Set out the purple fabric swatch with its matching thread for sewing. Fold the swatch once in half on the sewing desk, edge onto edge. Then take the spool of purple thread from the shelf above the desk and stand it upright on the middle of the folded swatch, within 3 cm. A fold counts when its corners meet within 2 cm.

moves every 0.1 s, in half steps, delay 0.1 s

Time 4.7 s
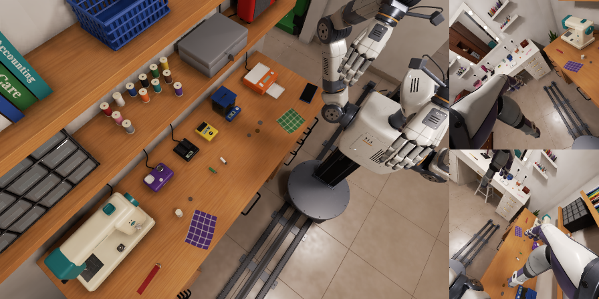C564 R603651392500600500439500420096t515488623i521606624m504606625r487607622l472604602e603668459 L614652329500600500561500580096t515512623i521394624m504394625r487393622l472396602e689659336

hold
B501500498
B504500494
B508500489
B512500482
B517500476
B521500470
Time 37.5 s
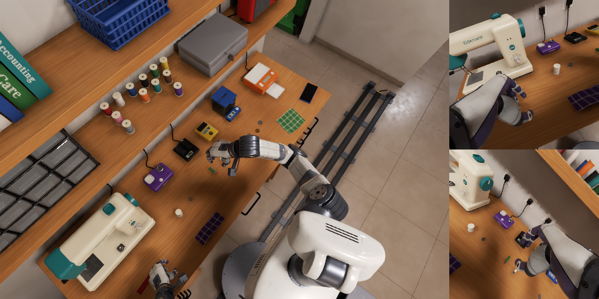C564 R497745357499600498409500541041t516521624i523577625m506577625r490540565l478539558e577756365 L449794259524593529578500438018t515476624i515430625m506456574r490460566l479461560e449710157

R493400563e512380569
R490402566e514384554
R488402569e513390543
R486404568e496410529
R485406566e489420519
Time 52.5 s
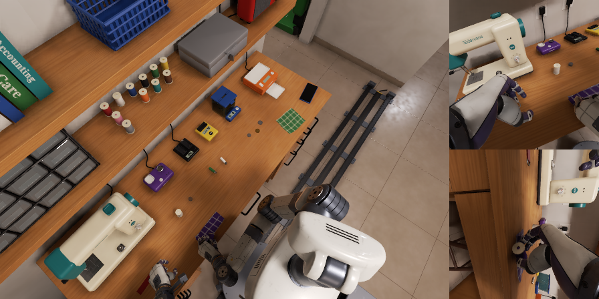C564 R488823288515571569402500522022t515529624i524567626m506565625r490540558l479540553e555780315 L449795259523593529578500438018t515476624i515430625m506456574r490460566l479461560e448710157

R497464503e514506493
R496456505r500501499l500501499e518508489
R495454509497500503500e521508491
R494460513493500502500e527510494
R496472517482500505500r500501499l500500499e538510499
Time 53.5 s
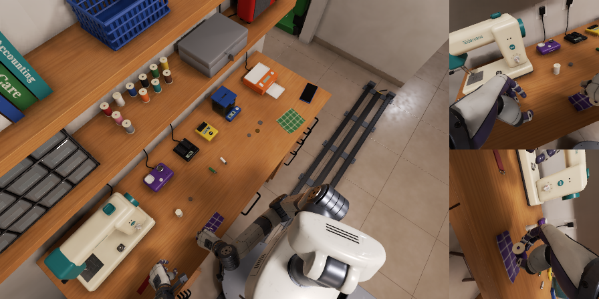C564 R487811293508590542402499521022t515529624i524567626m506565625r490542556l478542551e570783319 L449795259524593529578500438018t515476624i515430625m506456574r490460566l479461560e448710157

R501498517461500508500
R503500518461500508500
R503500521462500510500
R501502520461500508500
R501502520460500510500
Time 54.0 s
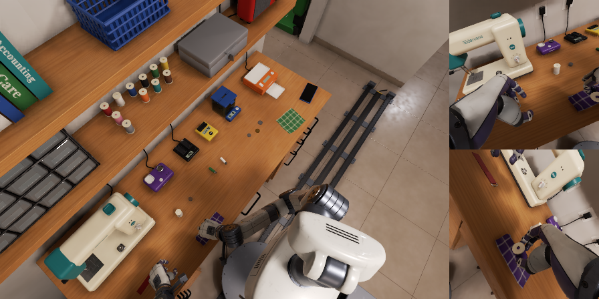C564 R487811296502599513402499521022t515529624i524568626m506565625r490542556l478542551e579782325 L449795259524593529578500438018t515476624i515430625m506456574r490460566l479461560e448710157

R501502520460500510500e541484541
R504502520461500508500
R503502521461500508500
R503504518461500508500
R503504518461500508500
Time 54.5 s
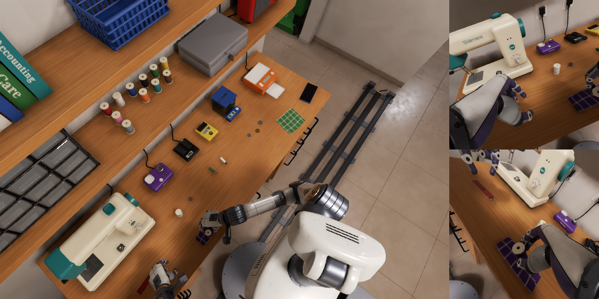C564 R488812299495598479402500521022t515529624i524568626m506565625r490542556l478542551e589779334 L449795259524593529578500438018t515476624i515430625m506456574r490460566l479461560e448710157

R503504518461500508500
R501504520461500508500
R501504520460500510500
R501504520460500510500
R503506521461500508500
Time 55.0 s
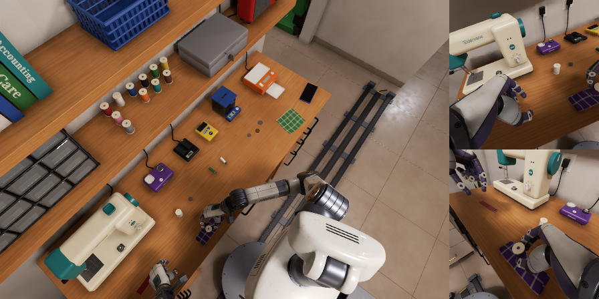C564 R488812302488584447402499521022t515529624i524568626m506565625r490542556l478542551e597773343 L449795259523593529578500438018t515476624i515430625m506456574r490460566l479461560e448710157

R503506518464500508500
R501504511476502506500
hold
R501500498497500500500
hold
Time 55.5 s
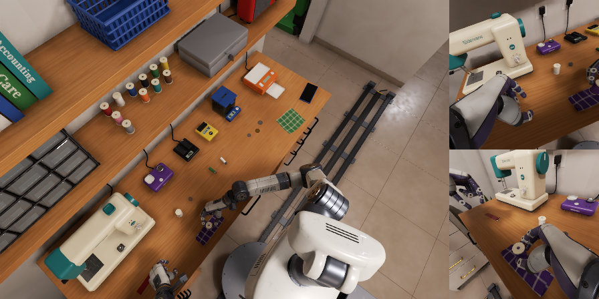C564 R488813305484571431402499522022t515529624i524568626m506565625r490542556l478542551e599768349 L449795259523593529578500438018t515476624i515430625m506456574r490460566l479461560e448710157

hold
hold
R498518499
R498534499500500497500
R500534500
R499522502
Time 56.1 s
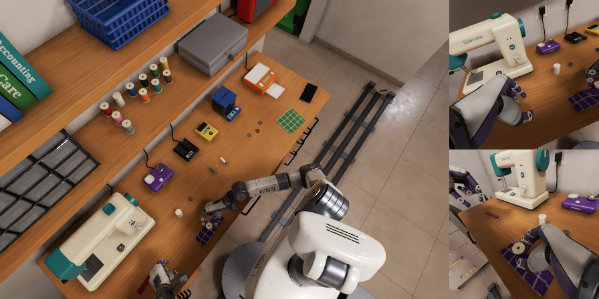C564 R488817305485571431402500521022t515529624i524568626m506565625r490542556l478542551e598769349 L449795259523593529578500438018t515476624i515430625m506456574r490460566l479461560e448710157

R499518502
R500514500
R502510501
hold
hold
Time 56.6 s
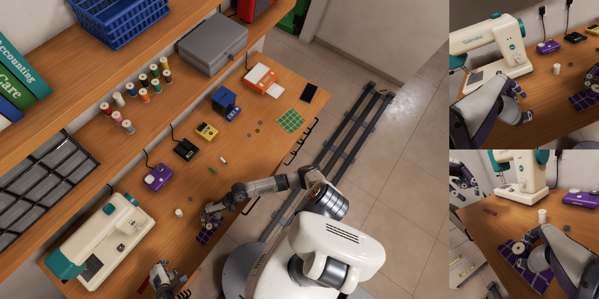C564 R488820305485571431402500521022t515529624i524568626m506565625r490542556l478542551e598770348 L449795259523593529578500438018t515476624i515430625m506456574r490460566l479461560e448710157

hold
Rt501508498i499496499m500497499
Rt500501500i500499500m500499500
Rt500498500i500502500m500502500
Rt500496500i500504500m500504500
Rt500489500i500511500m500511500r500499502l500499501
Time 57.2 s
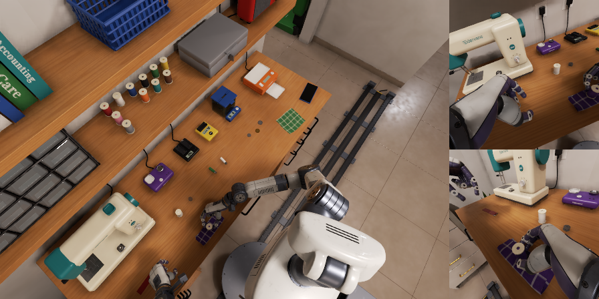C564 R488821305485571431402500521026t514526625i524569626m506567625r490542556l478542551e598770348 L449795259523593529578500438018t515476624i515430625m506456574r490460566l479461560e448710157

Rt501483500i500515500m500516500r500498506l501497503
Rt501487500i500510500m500512500r500499505l501498505
hold
Rt500499500r500500502
Rr500500502l500501503
hold
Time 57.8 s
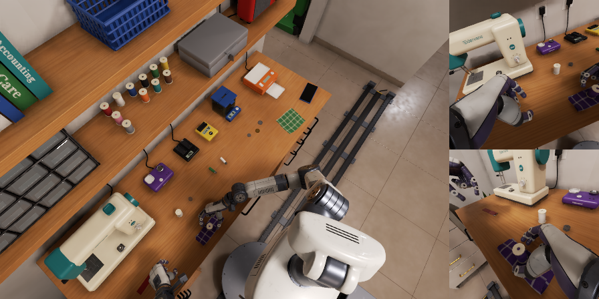C564 R488821305485571431402500521057t515511625i524583626m506583625r490541562l479539556e598770348 L449795259523593529578500438018t515476624i515430625m506456574r490460566l479461560e448710157

Rr500500502l500500502
Rr500500502l500500501
hold
R498492499r500500502l501500501
R498478499
R500466500
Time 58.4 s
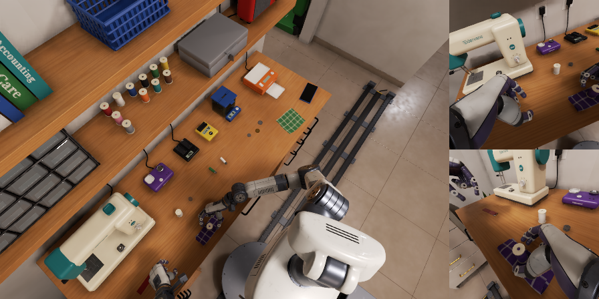C564 R488820305485571431402500521057t515511625i524583626m506583625r490541565l478540559e598770348 L449795259523593529578500438018t515476624i515430625m506456574r490460566l479461560e448710157

R502460501l500499500
R502460501
R503462503
R508456509
R517446523
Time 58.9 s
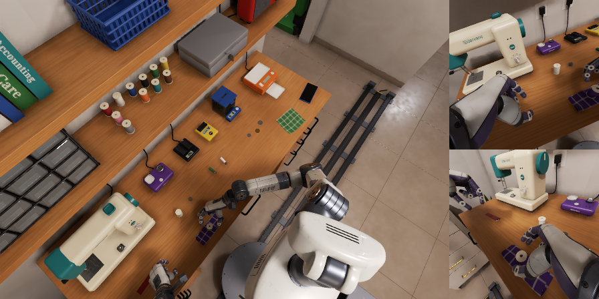C564 R488811305485571431402500522057t515511625i524583626m506583625r490541566l479539559e599768350 L449795259523593529578500438018t515476624i515430625m506456574r490460566l479461560e448710157

R528438535
R534432543
R537430546
R537430548
R529444536
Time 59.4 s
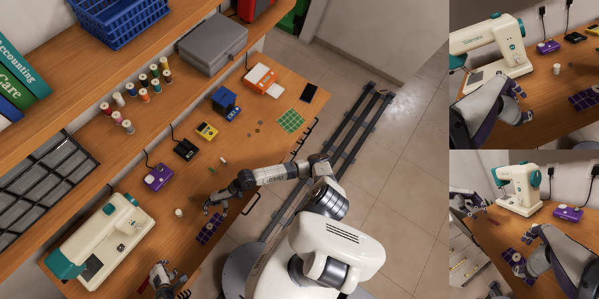C564 R495795314485571431402500522057t515511625i524583626m506583625r490541566l479539559e607759358 L449795259524593529578500438018t515476624i515430625m506456574r490460566l479461560e448710157

R515472519
hold
hold
hold
R500500500
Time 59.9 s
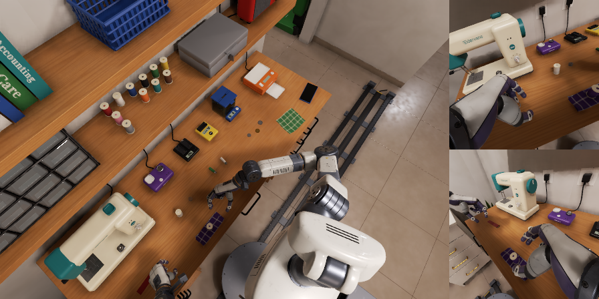C564 R499788319485571431402500521057t515511625i524583626m506583625r490541566l479539559e611752362 L449795259524593529578500438018t515476624i515430625m506456574r490460566l479461560e448710157

hold
hold
hold
hold
hold
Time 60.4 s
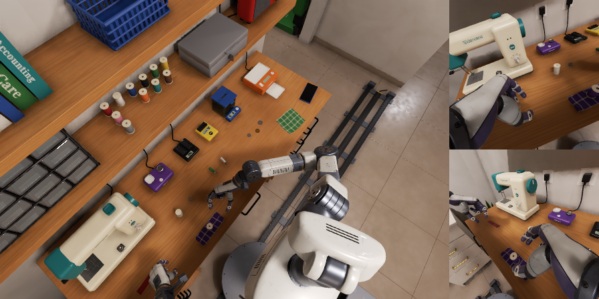C564 R499788319485571431402500521057t515511625i524583626m506583625r490541566l479539559e611752362 L449795259523593529578500438018t515476624i515430625m506456574r490460566l479461560e448710157

hold
hold
hold
hold
hold
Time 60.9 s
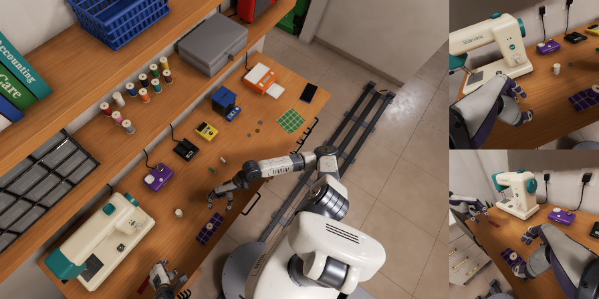C564 R499788319485571431402500521057t515511625i524583626m506583625r490541566l479539559e611752362 L449795259523593529578500438018t515476624i515430625m506456574r490460566l479461560e448710157

done
